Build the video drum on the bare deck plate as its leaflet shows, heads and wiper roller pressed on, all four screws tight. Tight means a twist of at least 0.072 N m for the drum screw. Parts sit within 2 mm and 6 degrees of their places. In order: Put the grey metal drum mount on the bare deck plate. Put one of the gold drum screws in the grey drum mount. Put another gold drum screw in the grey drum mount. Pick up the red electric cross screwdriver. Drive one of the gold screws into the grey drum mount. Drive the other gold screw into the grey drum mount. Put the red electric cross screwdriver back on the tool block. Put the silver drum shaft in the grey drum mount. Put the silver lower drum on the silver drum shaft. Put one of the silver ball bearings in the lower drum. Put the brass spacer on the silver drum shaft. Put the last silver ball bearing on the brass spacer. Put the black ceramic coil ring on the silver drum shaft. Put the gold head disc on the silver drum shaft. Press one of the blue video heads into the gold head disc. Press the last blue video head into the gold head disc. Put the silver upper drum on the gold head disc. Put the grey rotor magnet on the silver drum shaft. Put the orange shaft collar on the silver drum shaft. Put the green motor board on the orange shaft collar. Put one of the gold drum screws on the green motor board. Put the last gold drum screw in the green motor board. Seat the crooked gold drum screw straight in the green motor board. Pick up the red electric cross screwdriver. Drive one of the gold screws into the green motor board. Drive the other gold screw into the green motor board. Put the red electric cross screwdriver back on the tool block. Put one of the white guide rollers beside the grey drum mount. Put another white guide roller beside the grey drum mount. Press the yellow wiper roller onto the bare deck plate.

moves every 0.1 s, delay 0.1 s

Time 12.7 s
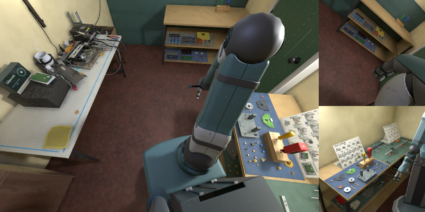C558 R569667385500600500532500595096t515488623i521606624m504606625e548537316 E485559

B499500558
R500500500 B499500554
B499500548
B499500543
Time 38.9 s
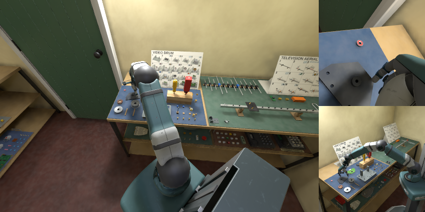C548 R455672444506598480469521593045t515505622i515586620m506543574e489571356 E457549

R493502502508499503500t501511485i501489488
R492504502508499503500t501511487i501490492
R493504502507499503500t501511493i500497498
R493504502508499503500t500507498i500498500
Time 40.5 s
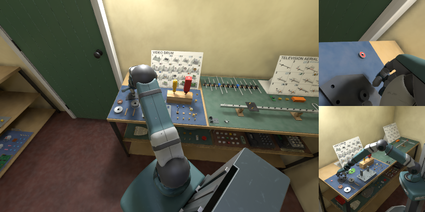C548 R449677446500600501465499594018t517524606i517570607m506543574e487571355 E457549

R498510499
R499509500
R500506501
R500503500
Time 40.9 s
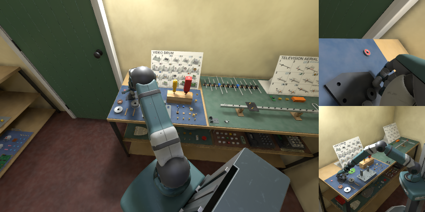C548 R448681446500600500465499594018t517524606i517570607m506543574e487573356 E457549

hold
hold
Rt500505500i500496501
hold
Ri501495500
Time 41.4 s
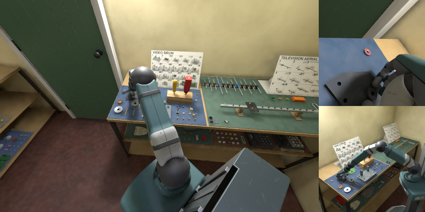C548 R448681446499600501465499594013t517527606i517568608m506543574e487573356 E457549

Rt501502500i501495500
Ri501495500
Rt500501500i500496500
Rt500502500i500496500
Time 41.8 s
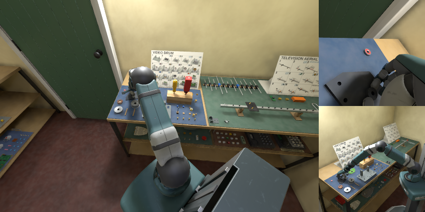C548 R448681446499600501465499594008t517530606i518562607m506543574e487573356 E457549

Rt500503500i500501500
hold
Rt500502499i500497499m500500499
Rt501504498i501493498m500500497
Rt501507497i501491497
Rm500500497
Rt501508497i502491497m500500497
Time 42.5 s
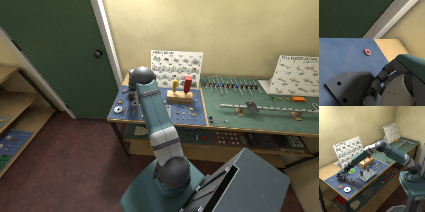C548 R448681446499600501465499594006t518531606i518561607m506543571e487573356 E457549

Ri502491496m500500497
Rm500500497
Rm500500497
hold
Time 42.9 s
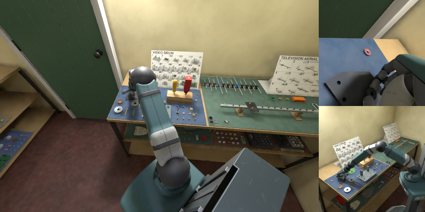C548 R448681446499600501465499594006t518531606i519561608m506543567e487573356 E457549

R500500500m500500497
R500499500
R500497500
R501492500t500508496m500501498
R502485500
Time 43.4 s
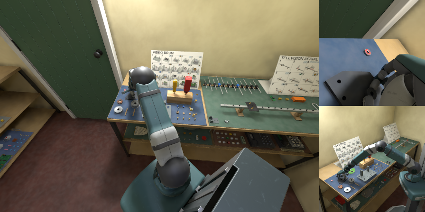C548 R448680446499600500465499594005t518532606i519561608m506543564e487572355 E457549

R503478498
R509470491500501500500
R516464485
R524463477500502500500
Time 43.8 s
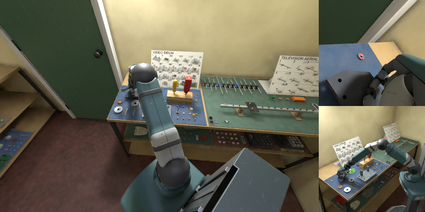C548 R451670443499600501466499594006t518532606i519561608m506544563e490562349 E457549

R531466471499503500500
R536472468499504500500
R538476466499505500500
R539481464499505500500
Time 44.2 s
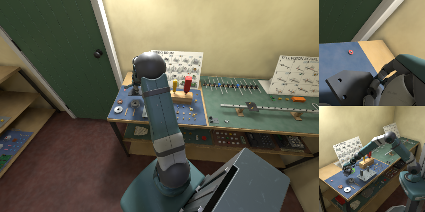C548 R464656431499600501471499596006t518532606i519561608m506544563e498547336 E457549

R540485463499505500500
R541488463499506500500
R542492463499507500500
R542497462499507499500
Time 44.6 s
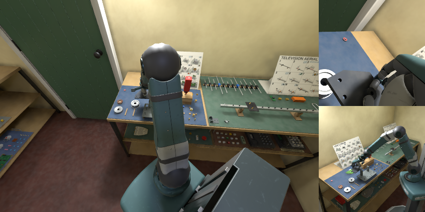C548 R481650415499600501479498598006t518532606i519561608m506544563e506537322 E457549

R541503463499507499500
R535512469499507499500
R528521477499506500500
R517530488
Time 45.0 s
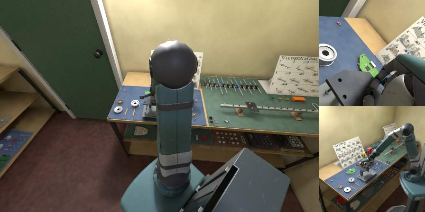C548 R496653400499600501489499599006t518532606i519561608m506544563e510534315 E457549

R507534496
R502531500
R501526500
R501518499
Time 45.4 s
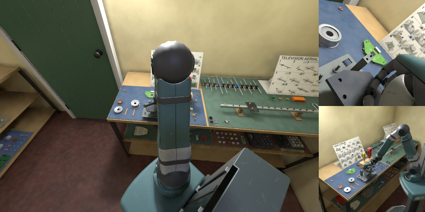C548 R498667398500600500491500600006t518532606i519561608m506544563e509539326 E457549

R501512499
R500506500
hold
R500499500
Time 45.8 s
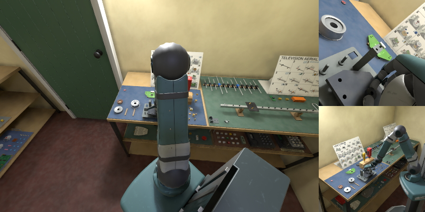C548 R498671398500600500491500600006t518532606i519561608m506544563e509541329 E457549

hold
hold
R500500502501499499500
R500500503501497498500
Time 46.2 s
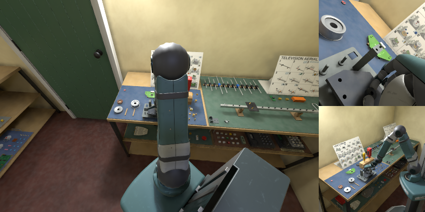C548 R499671398500600501490499600006t518532606i519561608m506544563e509541329 E457549

R501500503501497498500
R501500503501497498500
R501500504501497498500
R500500504501497498500
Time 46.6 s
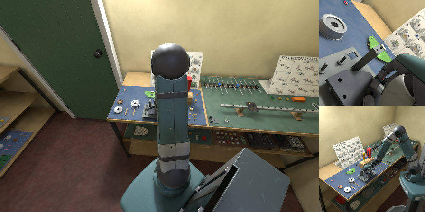C548 R499671400503600502486498599006t518532606i519561608m506544563e509541330 E457549

R500500503502497498500t499507497i501490494m500501500
R501500502
R501500502501498499500
R500500502
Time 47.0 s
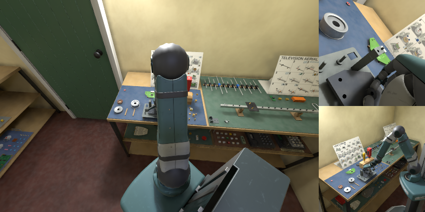C548 R499672401506600504483497598006t518532606i518561608m506545563e509542331 E457549

R500501501
R500502500500500500500
R500503500
R500504500
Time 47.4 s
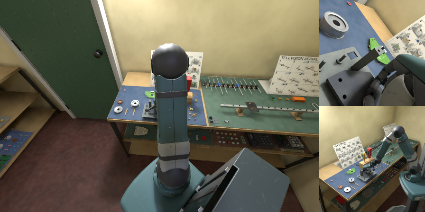C548 R499672401506600505482496598006t518532606i518561608m506545563e509542332 E457549

R500505500
R500505500
hold
hold
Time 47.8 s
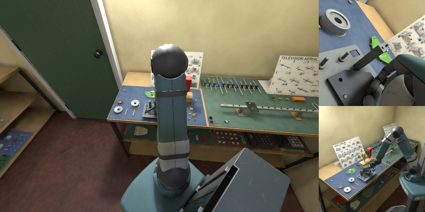C548 R499674401506600505482496598006t518532606i518561608m506545563e509543333 E457549

hold
R500500500t500503499i501495498
Rt501500500i500499500
Rt500498500i500502500
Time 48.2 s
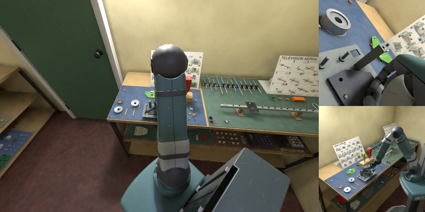C548 R499674402506600505482496598007t518531607i518561608m506545563e509543333 E457549

Rt500495501i500504500
Rt499492501i499508499m500499503
Rt499493501m500499507
Rt499495500i500504500m500498507
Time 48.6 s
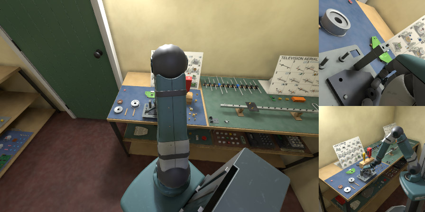C548 R499674402506600505482496598017t518525607i517568608m506544566e509543333 E457549

Rt499497499m500499507
R500497500i500499500m500500505
R500491500t499500499
R500485500t500502500
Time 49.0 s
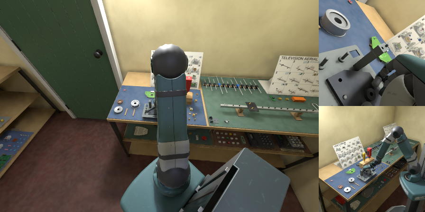C548 R499673401506600505482496598019t517522606i517569608m506543573e509542332 E457549

R500481500t501503500m500500501
R500485500
R500493499t500501500
hold
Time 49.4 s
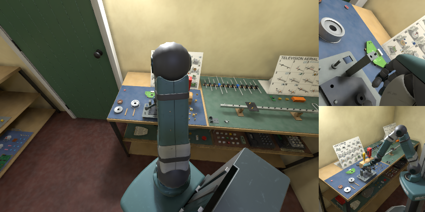C548 R499667402506600505482496598016t517525606i517569608m506543574e509539327 E457549

R500500500
hold
Rt500500501i499501502
Rt501494509i498509511
Rt502481517i497522517
Rt499470515i499529513
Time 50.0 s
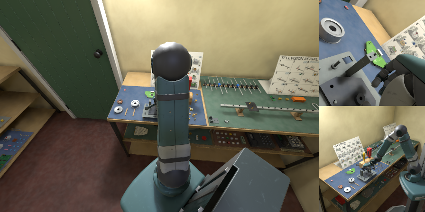C548 R499667401506600505482496598029t518518616i515580620m506543574e509539327 E457549

Rt500472507i501522504
Rt498482500i502513499
Rt498492499i501506499
Rt498496499
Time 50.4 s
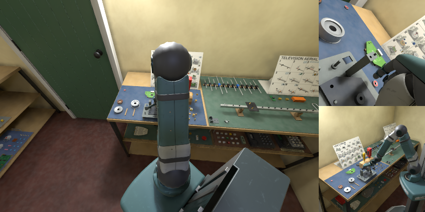C548 R499667401506600505482496598070t516489623i516605624m506543574e509539327 E457549

Ri500501500
hold
hold
hold
R502491500t500517502i500489502
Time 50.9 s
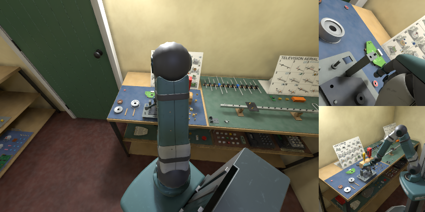C548 R499667401506600505482496598072t515488623i516606624m506543574e509539327 E457549

R504482499500500499500i500483502
R508477496t500515501i500485501
R512477494500501499500t500510500i500489500
R516479493500502498500t500511500i500489500
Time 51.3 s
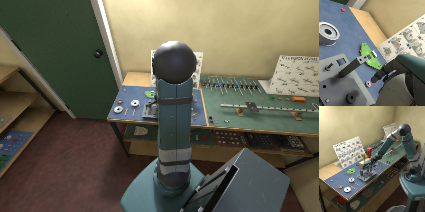C548 R502658400508600505482496598044t515506625i516587626m506543574e511535318 E457549

R518481493500502498500t500512500i500489500
R520484492500502498500t500511500i500489500
R521487491500502498500t500509500i500488500
R523490491500503497500t500509500i500487500
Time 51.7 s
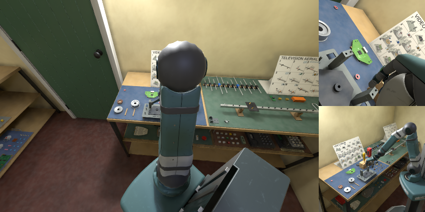C548 R510651396511599505485496599024t515520625i516573626m506543574e513532309 E457549

R523492491499503497500t500510500i500491500
R523494491499503497500t500510499i500493499
R523496490500503497500t500505499
R524498490500503497500i500496499
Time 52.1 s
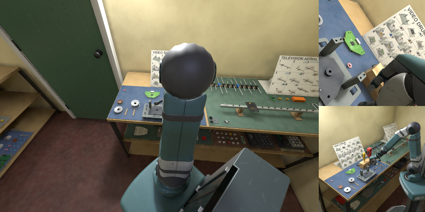C548 R520648392514599504489497599008t515530624i516563625m506543574e515531303 E457549

R524500490500503497500t501507498i501491498m500500498
R524503491500503497500t500502499i500498499m500500499
R523506491499503498500t500510497i501491497m500500498
R522511491499503498500t499499501i499502501m500500501
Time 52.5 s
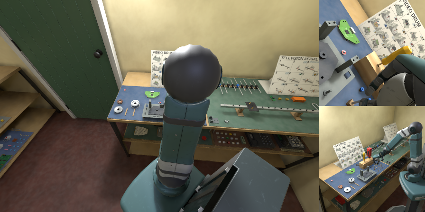C548 R529650388518598503494498600000t516535623i516556623m506543573e516530302 E457549

R521516491500503498500t500505499i500496499m500500499
R517521493500502498500t501509497i501491497m500500497
R512525495500502499500t500495502i499506502m500500501
R506526498500501499500
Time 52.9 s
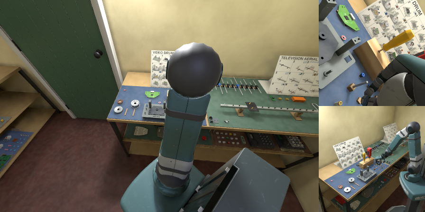C548 R536658385520598502497498600000t516539622i517553623m506543571e519532309 E457549

R502525499
R501520500
R501514500t500499500
R500507500
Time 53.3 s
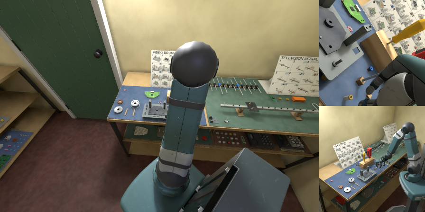C548 R537667385521598502497499600006t515532625i515561626m506543574e521536318 E457549

hold
hold
hold
R498504500
R496508499500499500500
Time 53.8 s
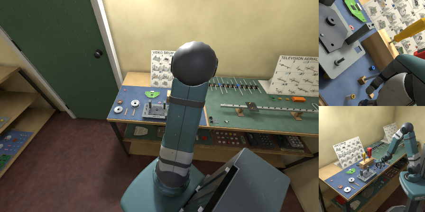C548 R537668385521598502497498600006t515531625i515561626m506543574e521536319 E457549

R495510499
R495509500500499500500
R497509500
R499509500
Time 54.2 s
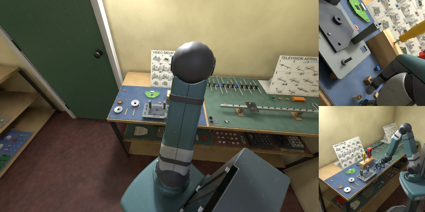C548 R535672385521598502496498600006t515531625i515561626m506543574e522538324 E457549

R500508500
R500505500
hold
hold
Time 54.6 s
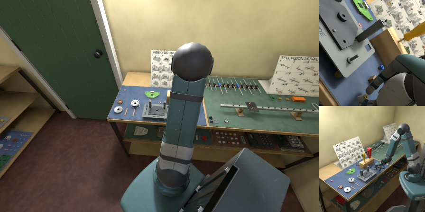C548 R535674385521598502496498600006t515531625i515561626m506543574e522540326 E457549

Rt500502500i500499500
hold
Ri500498500
Rt500505499i501494499m500500499
Rt500503500i501497500m500500501
Rt500504499i501496499m500500499
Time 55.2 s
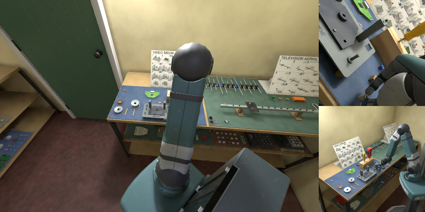C548 R535674385521598502496498600000t515536624i516558626m506543574e522540326 E457549

Rt500504499i500495498m500500497
Rt500505498i500494498
Rt500504499m500500497
Rm500500497
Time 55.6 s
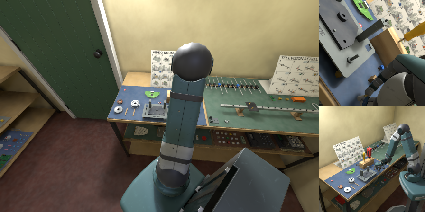C548 R535674385521598502496498600000t515537624i516557625m507544571e522540326 E457549

Rm500500497
Rm500500497
hold
hold
R500499500
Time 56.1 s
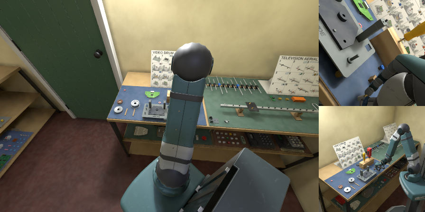C548 R535674385521598502496498600000t515537624i516557625m507544567e522540326 E457549

R500496500
R500490500
R499485500
R497479501500499500500
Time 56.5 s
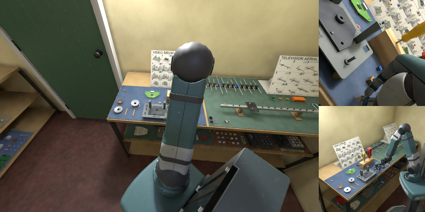C548 R534671385521598503496498600000t515536624i516556625m507544567e521537322 E457549

R493475502500498500500
R482474505500495500500
R469477509500491500500
R460487512500489500500
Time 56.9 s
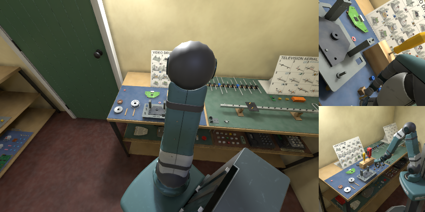C548 R527660387521598504488498599000t515536624i516556625m507544567e517533312 E457549

R457499513500488500500
R462509512500490500500
R470516508500492501500
R480516505
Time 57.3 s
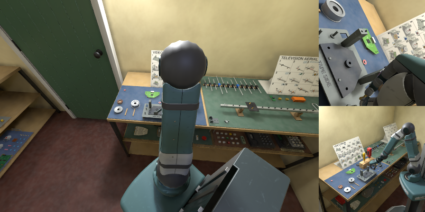C548 R513663392520598507474499596000t515536624i516556625m507544567e513535317 E457549

R490514502500498501500
R495508500500499500500
hold
R499500500
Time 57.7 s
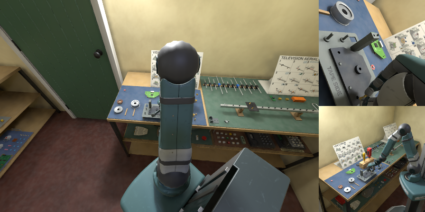C548 R510666392520598507472499596000t515536624i516556625m507544567e512536321 E457549

hold
hold
R499501500
R498502500
R499503500
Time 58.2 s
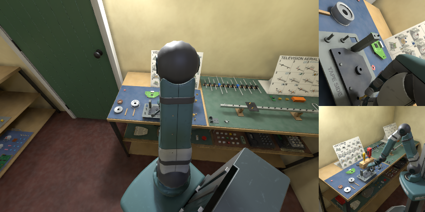C548 R509667392519598507471498596000t515536624i516556625m507544567e512537322 E457549

R499503500500500500500
R500503500
R500503500
R500503500
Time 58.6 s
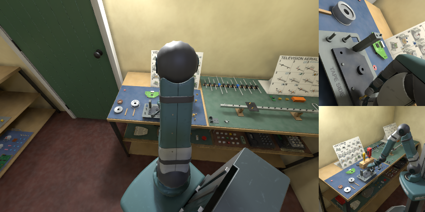C548 R509668392519598507471498596000t515536624i516556625m507544567e512537323 E457549

R500503500
R500502500
R500502500
hold
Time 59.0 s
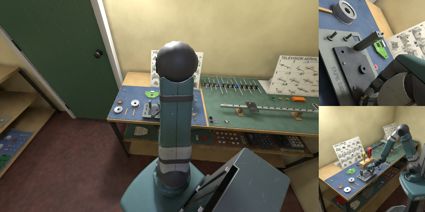C548 R509669392519598507471498596000t515536624i516556625m507544567e512538324 E457549

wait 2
Rt500503499i500498499
Rt500501500i500499500
Rt500498500i500502500
Rt500496500i499504500
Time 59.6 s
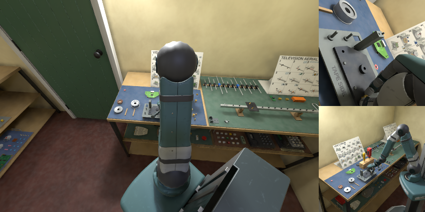C548 R509669392519598507471498596000t515536624i516557625m507544567e512538324 E457549

hold
Rm500500501
Ri500502500m500500502
Rm500501504
R500498500t500499500
